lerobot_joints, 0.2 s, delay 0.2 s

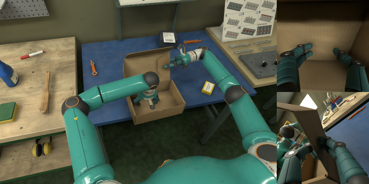R joints 88 44 -34 40 142 -92 42, 632 -111 1000, -15 98 -10, 79 6 -61, 3, tips 0 -24 144, 12 -6 144, -12 -1 145. L joints 106 41 -71 100 76 -88 -8, 518 5 871, 22 -3 -97, 0 100 -3, 55, tips 0 36 146, 12 -35 146, -12 -35 146. Torso joints 399. Base. Camera 23 182 1608, 60 -17 -78, -23 -97 3
{"right_j1.pos": 87.7, "right_j2.pos": 43.7, "right_j3.pos": -34.4, "right_j4.pos": 40.2, "right_j5.pos": 142.5, "right_j6.pos": -91.5, "right_j7.pos": 42.1, "right_grip.pos": 2, "right_thumb_x.pos": 0.0, "right_thumb_y.pos": -23.7, "right_thumb_z.pos": 143.7, "right_index_x.pos": 11.5, "right_index_y.pos": -6.3, "right_index_z.pos": 143.6, "right_middle_x.pos": -11.5, "right_middle_y.pos": -1.2, "right_middle_z.pos": 144.6, "left_j1.pos": 106.5, "left_j2.pos": 40.5, "left_j3.pos": -70.5, "left_j4.pos": 99.9, "left_j5.pos": 76.0, "left_j6.pos": -88.2, "left_j7.pos": -7.7, "left_grip.pos": 43, "left_thumb_x.pos": 0.0, "left_thumb_y.pos": 36.4, "left_thumb_z.pos": 145.5, "left_index_x.pos": 11.5, "left_index_y.pos": -35.5, "left_index_z.pos": 146.2, "left_middle_x.pos": -11.5, "left_middle_y.pos": -35.1, "left_middle_z.pos": 146.4, "t1.pos": 398.7, "forward.pos": 0.0, "left.pos": 0.0, "turn_left.pos": 0.0}

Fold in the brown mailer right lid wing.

{"right_j1.pos": 91.6, "right_j2.pos": 37.0, "right_j3.pos": -35.8, "right_j4.pos": 22.2, "right_j5.pos": 144.1, "right_j6.pos": -97.0, "right_j7.pos": 55.1, "right_grip.pos": 0, "right_thumb_x.pos": 0.0, "right_thumb_y.pos": -2.7, "right_thumb_z.pos": 135.7, "right_index_x.pos": 11.5, "right_index_y.pos": -16.3, "right_index_z.pos": 137.6, "right_middle_x.pos": -11.5, "right_middle_y.pos": -19.2, "right_middle_z.pos": 134.6, "left_j1.pos": 105.6, "left_j2.pos": 40.4, "left_j3.pos": -71.4, "left_j4.pos": 99.8, "left_j5.pos": 75.5, "left_j6.pos": -87.9, "left_j7.pos": -7.7, "left_grip.pos": 42, "left_thumb_x.pos": 0.0, "left_thumb_y.pos": 37.4, "left_thumb_z.pos": 145.5, "left_index_x.pos": 11.5, "left_index_y.pos": -30.3, "left_index_z.pos": 146.7, "left_middle_x.pos": -11.5, "left_middle_y.pos": -35.7, "left_middle_z.pos": 147.1, "t1.pos": 397.8, "forward.pos": 0.0, "left.pos": 0.1, "turn_left.pos": 0.0}
